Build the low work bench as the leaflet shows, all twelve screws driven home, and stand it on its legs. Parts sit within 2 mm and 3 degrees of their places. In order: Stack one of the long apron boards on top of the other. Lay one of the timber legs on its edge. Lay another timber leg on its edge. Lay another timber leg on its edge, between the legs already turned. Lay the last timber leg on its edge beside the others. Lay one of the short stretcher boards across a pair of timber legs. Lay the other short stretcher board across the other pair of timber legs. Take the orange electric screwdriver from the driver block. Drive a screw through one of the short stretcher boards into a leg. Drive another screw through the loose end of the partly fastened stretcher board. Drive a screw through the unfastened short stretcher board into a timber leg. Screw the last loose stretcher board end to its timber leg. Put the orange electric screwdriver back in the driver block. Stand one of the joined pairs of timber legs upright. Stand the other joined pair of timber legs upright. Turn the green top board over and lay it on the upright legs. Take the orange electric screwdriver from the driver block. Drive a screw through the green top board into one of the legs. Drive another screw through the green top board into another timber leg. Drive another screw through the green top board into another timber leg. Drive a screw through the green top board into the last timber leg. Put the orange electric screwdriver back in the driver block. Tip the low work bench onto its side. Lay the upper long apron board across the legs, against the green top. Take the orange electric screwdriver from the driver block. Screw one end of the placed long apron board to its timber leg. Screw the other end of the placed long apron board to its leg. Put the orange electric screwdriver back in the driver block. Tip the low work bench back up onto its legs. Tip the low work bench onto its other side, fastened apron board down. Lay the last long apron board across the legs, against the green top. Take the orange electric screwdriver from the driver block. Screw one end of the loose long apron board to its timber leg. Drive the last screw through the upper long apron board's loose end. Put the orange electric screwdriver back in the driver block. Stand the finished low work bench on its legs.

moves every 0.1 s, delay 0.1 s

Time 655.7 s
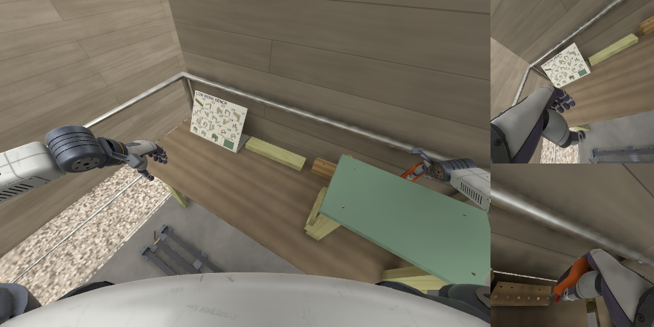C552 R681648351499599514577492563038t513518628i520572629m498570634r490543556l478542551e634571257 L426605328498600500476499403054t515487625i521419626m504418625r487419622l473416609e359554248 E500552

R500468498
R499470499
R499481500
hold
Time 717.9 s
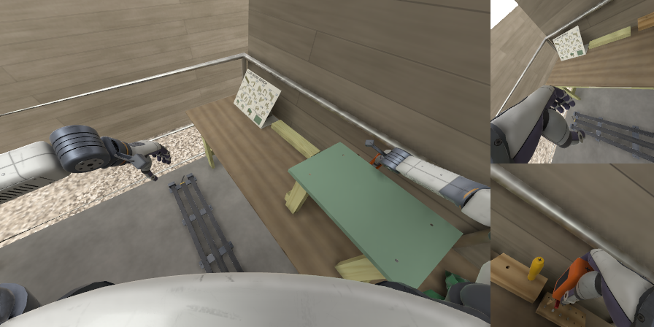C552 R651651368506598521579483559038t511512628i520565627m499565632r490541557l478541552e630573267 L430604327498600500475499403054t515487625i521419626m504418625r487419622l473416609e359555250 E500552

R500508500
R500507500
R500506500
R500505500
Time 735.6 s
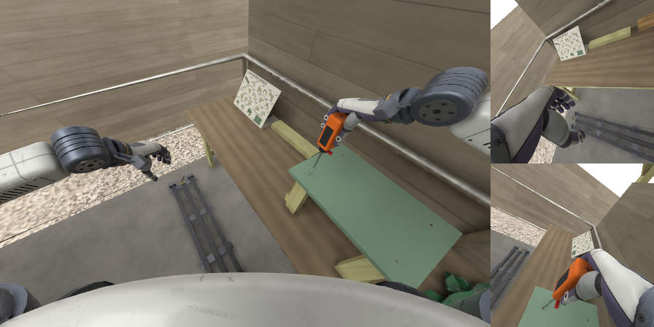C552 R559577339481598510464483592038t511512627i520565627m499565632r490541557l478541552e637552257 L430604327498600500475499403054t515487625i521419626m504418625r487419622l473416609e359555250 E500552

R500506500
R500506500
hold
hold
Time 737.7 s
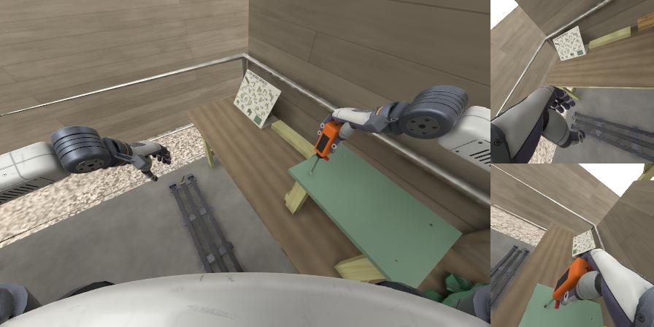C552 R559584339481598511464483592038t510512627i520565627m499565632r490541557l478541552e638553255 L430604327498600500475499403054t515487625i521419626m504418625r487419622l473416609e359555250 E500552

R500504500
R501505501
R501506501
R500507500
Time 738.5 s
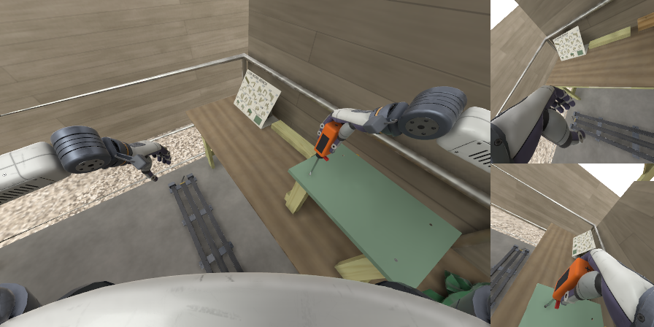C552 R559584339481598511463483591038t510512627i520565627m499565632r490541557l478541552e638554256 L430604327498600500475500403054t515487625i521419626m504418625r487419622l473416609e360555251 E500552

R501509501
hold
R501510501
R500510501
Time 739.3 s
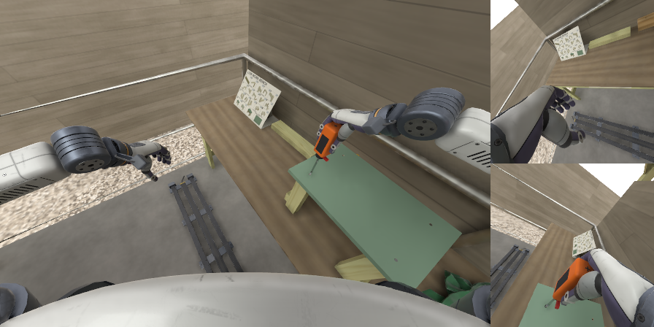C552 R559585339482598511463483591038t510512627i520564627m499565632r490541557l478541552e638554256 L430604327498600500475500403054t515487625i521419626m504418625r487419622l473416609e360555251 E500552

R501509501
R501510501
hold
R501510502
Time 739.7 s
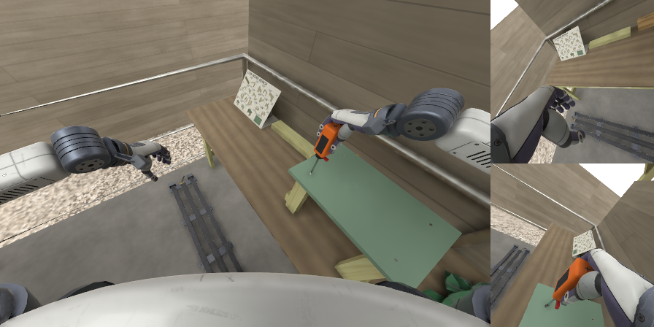C552 R559585339481598511463483591038t510512627i520564627m499565632r490541557l478541552e638554256 L430604327498600500475500403054t515487625i521419626m504418625r487419622l473416609e360555251 E500552

R501511502
hold
R501511501
hold
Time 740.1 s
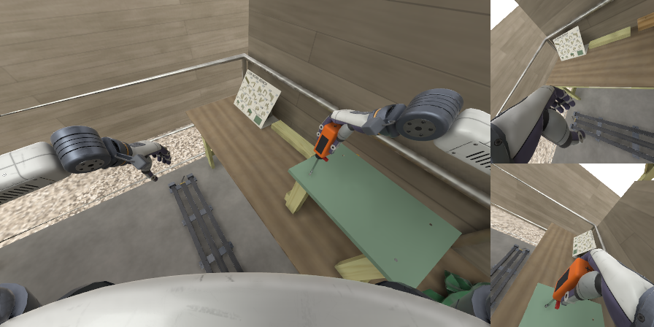C552 R559585340481598511463483591038t510512627i520564627m499565632r490541557l478541552e638554256 L430604327498600500475500403054t515487625i521419626m504418625r487419622l473416609e360555251 E500552

R502512502
hold
R501512501
hold
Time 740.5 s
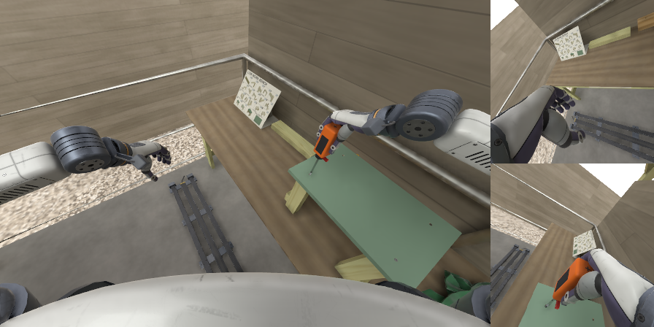C552 R559585340481598511463483591038t510512627i520564627m499565632r490541557l478541552e638554256 L430604327498600500475500403054t515487625i521419626m504418625r487419622l473416609e360555251 E500552

R501512501
hold
R501512501
R501513502
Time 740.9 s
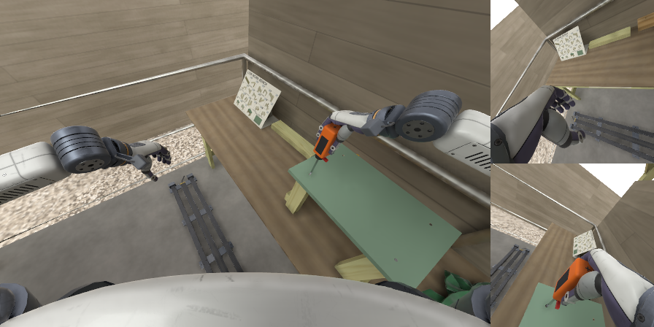C552 R559586340481598511463483591038t509512627i520564627m499565632r490541557l478541552e638554256 L430604327498600500475500403054t515487625i521419626m504418625r487419622l473416609e360555251 E500552

hold
R502513502
R502514502
R502514502
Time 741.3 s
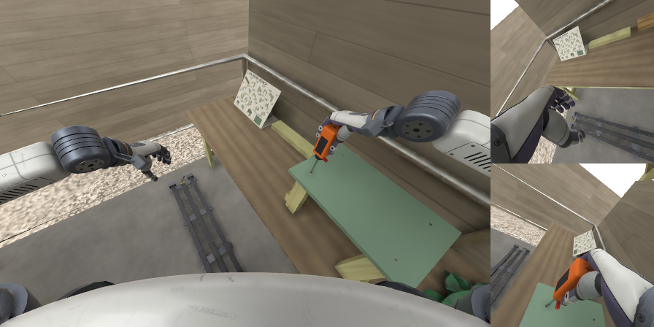C552 R559586340481598511463483591038t509512627i520564627m499565632r490541557l478541552e638554256 L430604327498600500475500403054t515487625i521419626m504418625r487419622l473416609e360555251 E500552

hold
R502514502
R502514502
R502514502
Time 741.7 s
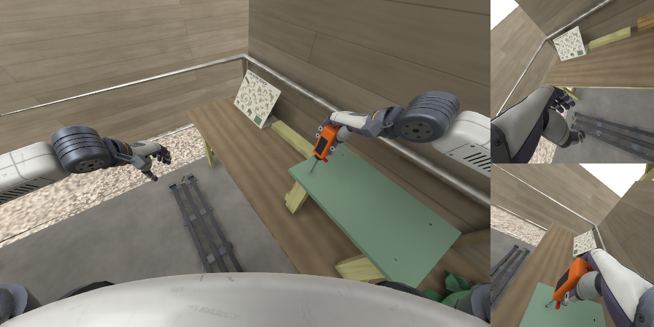C552 R559586340481598511463483591038t509512627i520564627m499565632r490541557l478541552e638554256 L430604327498600500475500403054t515487625i521419626m504418625r487419622l473416609e360555251 E500552

R502515502
hold
R502515501
hold
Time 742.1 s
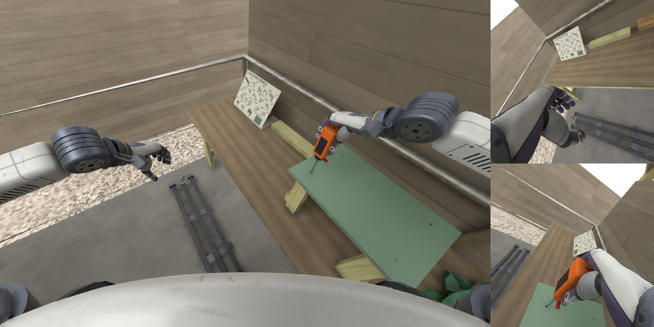C551 R559587340481598511463482591038t509512627i520564627m499565632r490541557l478541552e638554256 L430604327498600500475500403054t515487625i521419626m504418625r487419622l473416609e360555251 E500552

R501516501m503484495
R501516502
hold
R502516502
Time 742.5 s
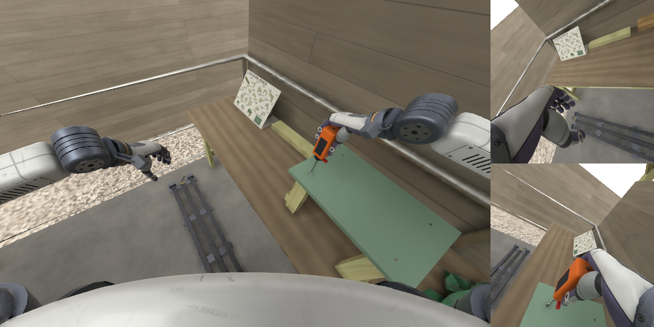C551 R559587340481598511462482591038t508512627i520564627m499565632r490541557l478541552e638554256 L430604327498600500475500403054t515487625i521419626m504418625r487419622l473416609e360555251 E500552

hold
R503517501
hold
hold
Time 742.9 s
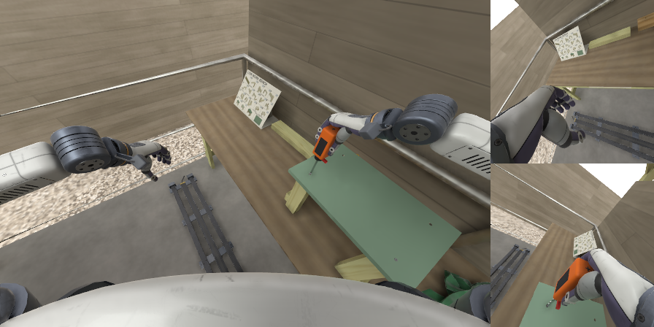C551 R559587340481598511462482591038t508512627i520564627m498565632r490541557l478541552e638554256 L430604327498600500475500403054t515487625i521419626m504418625r487419622l473416609e360555251 E500552

R502516502
hold
hold
hold
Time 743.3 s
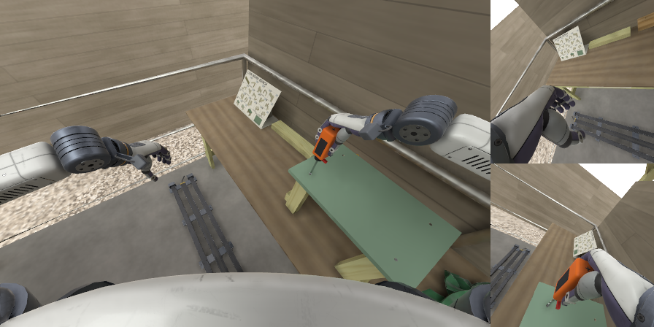C551 R559588339481598511462482591038t508512627i520564627m498565632r490541557l478541552e638554256 L430604327498600500475500403054t515487625i521419626m504418625r487419622l473416609e360555251 E500552

R502516502
hold
R502516502
R502516502
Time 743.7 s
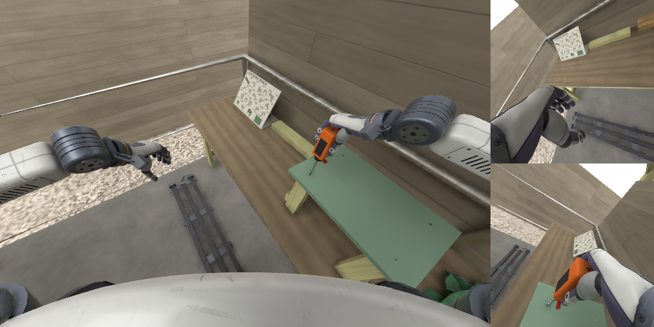C551 R559588340481598511462482591038t508512627i520564627m498565632r490541557l478541552e638554256 L430604327498600500475500403054t515487625i521419626m504418625r487419622l473416609e360555251 E500552

R502517502
hold
R502517501
hold
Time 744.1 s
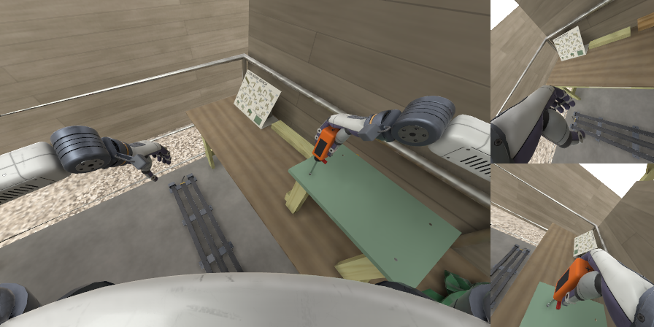C551 R559588340481598511462482591038t508512627i520564627m498565632r490541557l478541552e638555256 L430604327498600500475500403054t515487625i521419626m504418625r487419622l473416609e360555251 E500552

R502517502
hold
R503517502
R503518502
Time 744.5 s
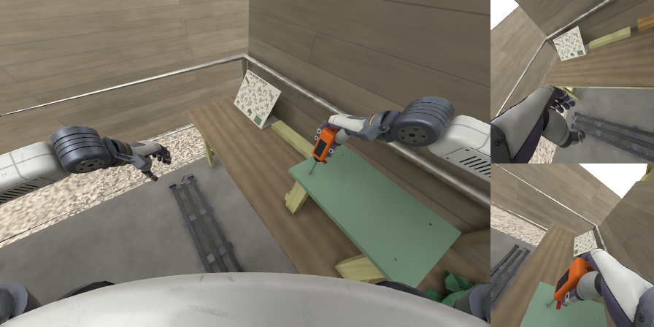C551 R559588340481598511462482591038t507512627i520564627m498565632r490541557l478541552e638555256 L430604327498600500475500403054t515487625i521419626m504418625r487419622l473416609e360555251 E500552

hold
R503518501
hold
R502518501
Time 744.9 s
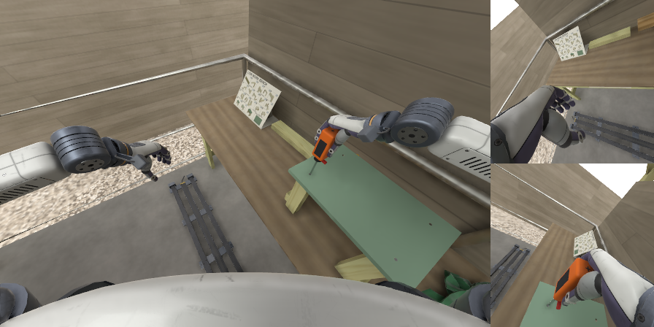C551 R559589339481598512462482591038t507512627i520564627m498566632r490541557l478541552e638555256 L431604327498600500475500403054t515487625i521419626m504418625r487419622l473416609e360555251 E500552

hold
R503518502
R503518503
hold
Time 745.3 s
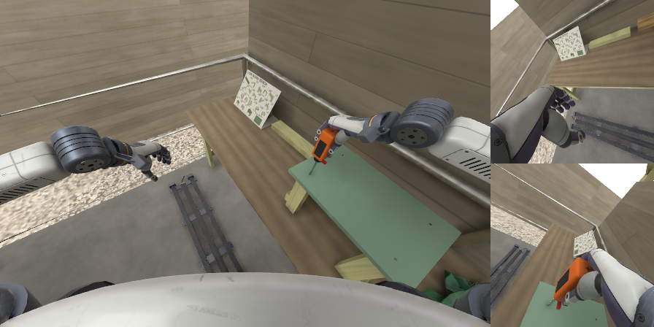C551 R559589339481598512462482591038t507512627i520564627m498566632r490541557l478541552e638555256 L431604327498600500475500403054t515487625i521419626m504418625r487419622l473416609e360555251 E500552

R502519503
hold
R503519502
R503519502
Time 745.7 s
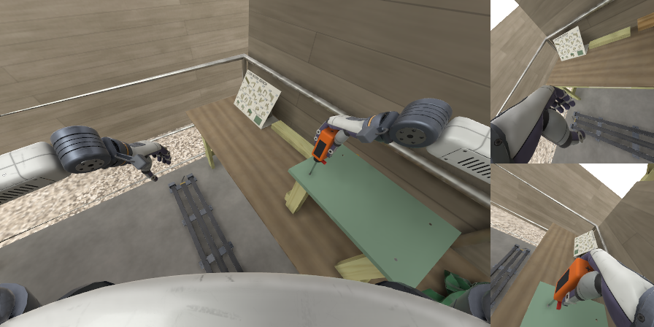C551 R559589340481598512462482591038t507512627i520564627m498566632r490541557l478541552e638555256 L431604327498600500475500403054t515487625i521419626m504418625r487419622l473416609e360555251 E500552

R503519502
R503520502
R503520502m503483495
R503520502
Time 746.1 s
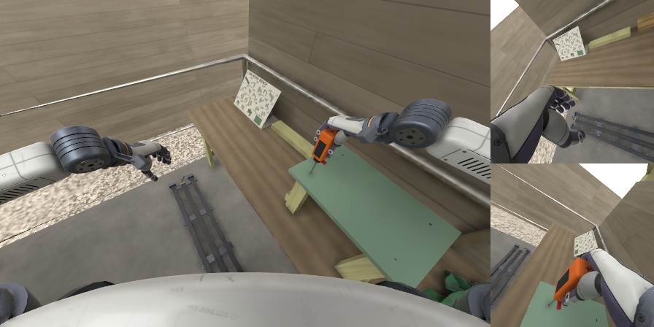C551 R559590340481598512462482591038t507512627i520564627m498566632r490541557l478541552e638555256 L431604327498600500475500403054t515487625i521419626m504418625r487419622l473416609e360555251 E500552

hold
R503520502
hold
hold
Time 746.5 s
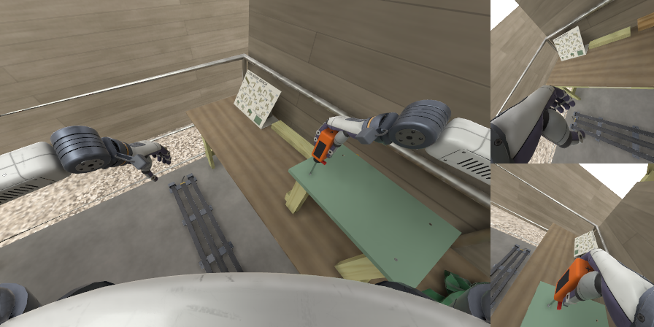C551 R559590339481598512461482590037t506512627i520563626m498566633r490541557l478541552e638555256 L431604327498600500475500403054t515487625i521419626m504418625r487419622l473416609e360555251 E500552

hold
R504520503
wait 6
R503515502
R504510502
R504504503
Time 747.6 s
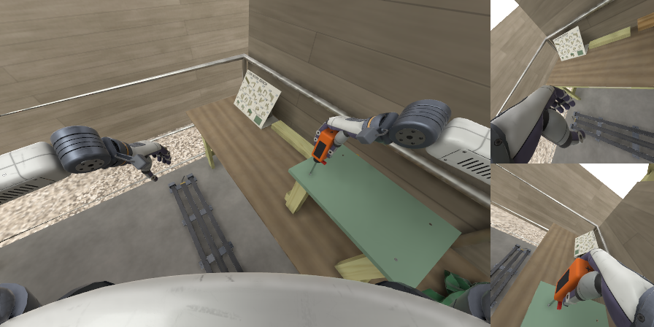C551 R559590339481598511461482590038t506512627i520563626m497566633r490541557l478541552e638555256 L431604327498600500475500403054t515487625i521419626m504418625r487419622l473416609e360555251 E500552

R504499502
R502497500
R501494499
R503490499500502501500
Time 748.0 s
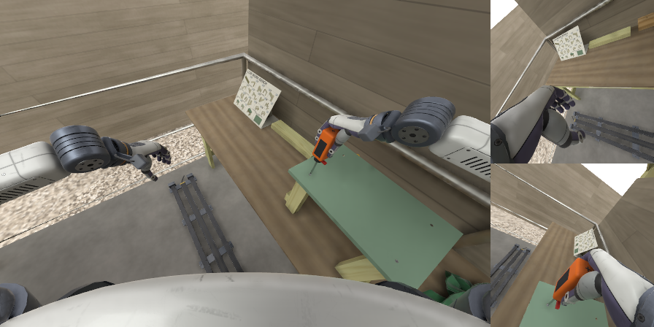C552 R559589339481598510463483591038t509512627i520564627m497565633r490541557l478541552e638554254 L430604327498600500475499403054t515487625i521419626m504418625r487419622l473416609e359555250 E500552

R508487500500504501500t503526499
R519486504500507501500m504484495
R531488507500510501500
R543491510500513501500
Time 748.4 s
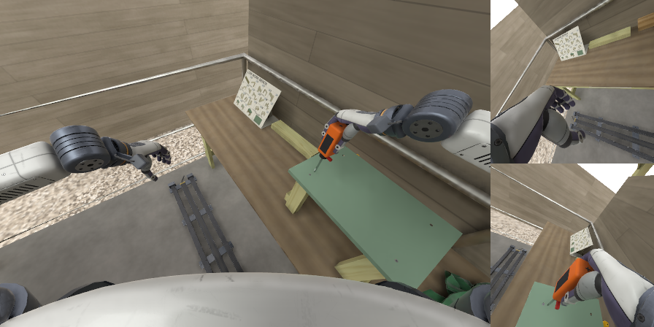C552 R564584340480597512470482594038t509512627i520564627m497564633r490541557l478541552e638553252 L430604327498600500475499403054t515487625i521419626m504418625r487419622l473416609e359555250 E500552

R551494510500515501500m504484496
R556497509500515500500
R557499508500515500500
R557499510500516500500
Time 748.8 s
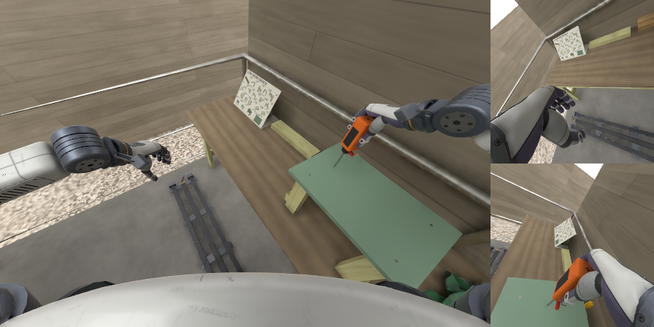C552 R585582344482597516489482598037t509511627i520563627m497564633r490541557l478541552e640549243 L430604327498600500475499403054t515487625i521419626m504418625r487419622l473416609e359555250 E500552

R557499512500516500500
R557499514500515499500
R558499514500515499500
R558498514500516499500
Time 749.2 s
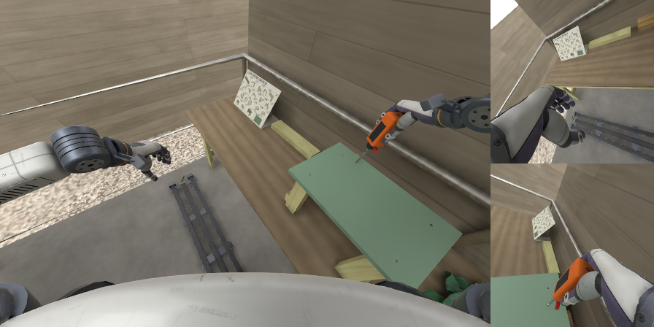C552 R608582350486597519511483598037t509511627i520563627m497564634r490541557l478541552e640547238 L430604327498600500475499403054t515487625i521419626m504418625r487419622l473416609e359555250 E500552

R558498513500516500500
R552505512500516500500
R546515510500516499500
R536529509500516499500
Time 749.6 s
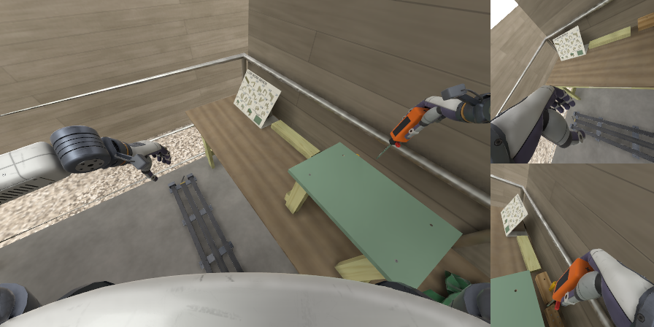C552 R629583355489597521530483594037t509511627i520563627m497564634r490541557l478541552e640548239 L430604327498600500475499403054t515487625i521419626m504418625r487419622l473416609e359555250 E500552

R529540508501516499500
R522550506500516499500
R518554504500516499500
R515558503500516500500e498512516
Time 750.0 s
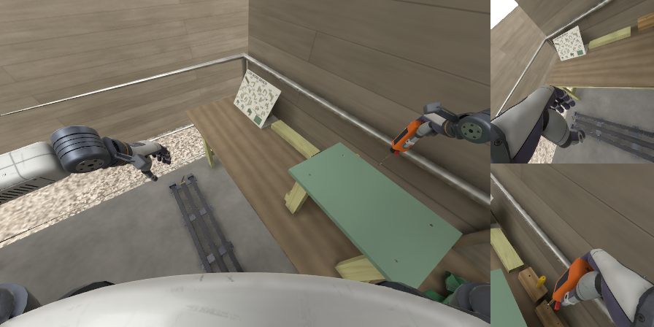C552 R643600359496597523552482584037t509511627i520563627m497564634r490541557l478541552e640550243 L430604327498600500475499403054t515487625i521419626m504418625r487419622l473416609e359555250 E500552

R513559503501516500500e497514519
R513558503501515500500e496516521
R513557503500515499500
R513555502500515499500
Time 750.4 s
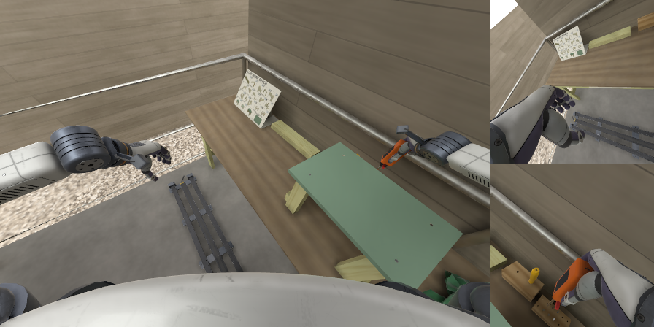C552 R650624360500597524569482570037t509511627i520563627m497564634r490541557l478541552e639556250 L430604327498600500475499403054t515487625i521419626m504418625r487419622l473416609e359554250 E500552

R511552502500514500500
R509546501500511500500
R506537502500508500500
R503524501500505499500
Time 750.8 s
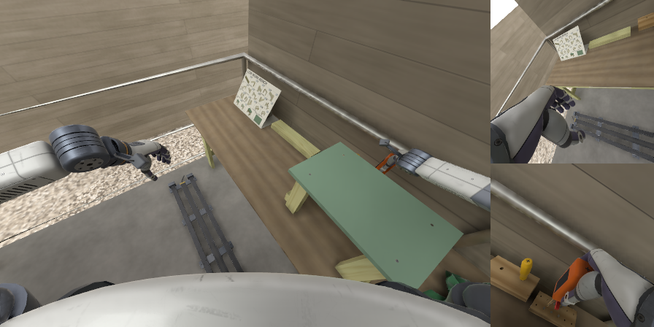C552 R655644361505597523580482557037t509511627i520563627m497564634r490541557l478541552e635565258 L430604327498600500475499403054t515487625i521419626m504418625r487419622l473416609e359555250 E500552

R500513500
R499504499
hold
hold
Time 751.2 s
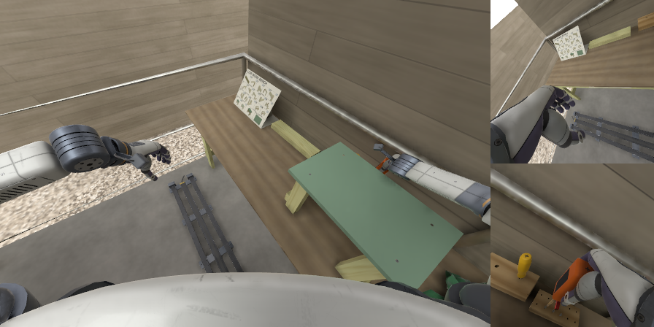C552 R655650361506597523582482555037t509511627i520563627m497564634r490541557l478541552e633569261 L430604327498600500475499403054t515487625i521419626m504418625r487419622l473416609e359555250 E500552

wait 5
R499499500
hold
hold
hold
R500502500
R501506500
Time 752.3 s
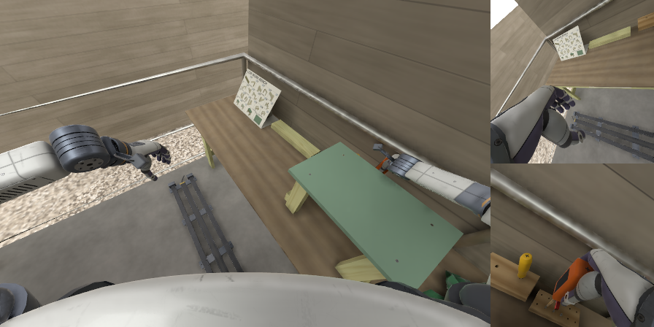C552 R655650361506597523582482555037t509511627i520563627m497564634r490541557l478541552e633569262 L430604327498600500475499403054t515487625i521419626m504418625r487419622l473416609e359555250 E500552

R500508500
R500508500
R500508500
R499507500
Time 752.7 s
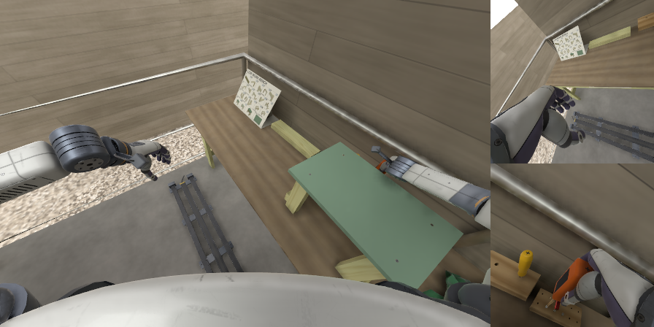C552 R656654362506597523582482555037t509511627i520563627m497564634r490541557l478541552e632571263 L430604327498600500475499403054t515487625i521419626m504418625r487419622l473416609e359555250 E500552

R499506500
R499505500
R500505500
R500506499
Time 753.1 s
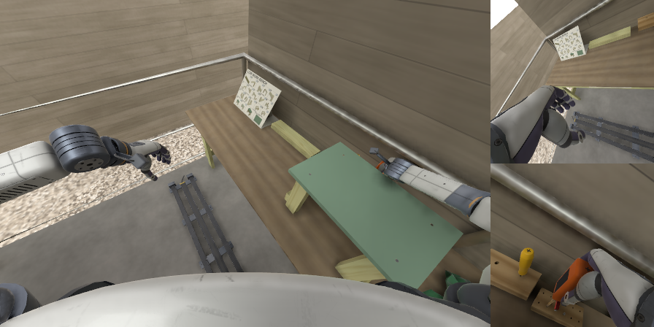C552 R656655362506597523582482555037t510511627i520563627m497564634r490541557l478541552e632573264 L430604327498600500475499403054t515487625i521419626m504418625r487419622l473416609e359555250 E500552

R500507499
hold
hold
hold
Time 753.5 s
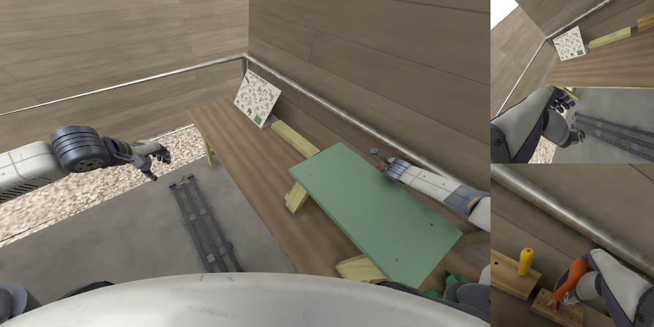C552 R656656362506597524582481554037t510511627i520563627m497564634r490541557l478541552e632573264 L430604327498600500475500403054t515487625i521419626m504418625r487419622l473416609e360555250 E500552

hold
hold
hold
hold
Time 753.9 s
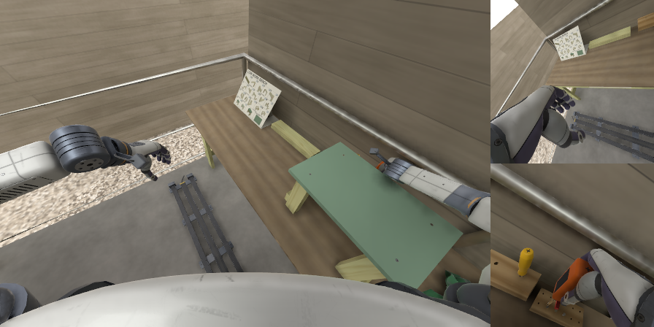C552 R656656362507597524582481554037t510511627i520563627m497564634r490541557l478541552e632573264 L430604327498600500475500403054t515487625i521419626m504418625r487419622l473416609e360555250 E500552

hold
hold
hold
hold
